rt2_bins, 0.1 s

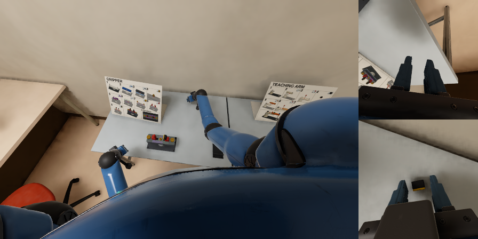R 708 -292 33, 55 8 -83, 15 -99 0, 44. L 383 270 96, 46 8 -89, -40 91 -13, 26. Base. Head -16 60. Camera 94 -18 841, 48 -13 -87, -27 -96 0

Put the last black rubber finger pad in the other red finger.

0 129 128 127 128 128 128 135 128 128 128 128 128 128 186 128 128 128 128 128
